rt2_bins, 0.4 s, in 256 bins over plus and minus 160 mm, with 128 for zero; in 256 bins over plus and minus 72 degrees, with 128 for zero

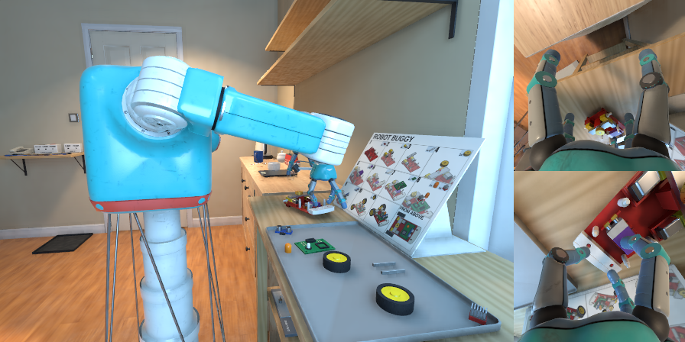R 493 -19 862, 0 0 -100, 98 22 0, 40, tips 0 -27 123, 46 0 123, 0 27 123, -93 0 111. L 551 258 913, 0 0 -100, 96 27 0, 126, tips 0 73 123, 72 0 123, 0 -73 123, -72 0 123. Base. Camera 63 -761 1111, 27 95 -17, 96 -27 -1

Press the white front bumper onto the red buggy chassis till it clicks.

0 129 127 131 128 128 128 175 128 128 128 128 128 128 128 128 128 128 128 128 128 128 128 128 128 128 0 128 128 128 128 128 128 128 128 128 128 128 128 128 128 128
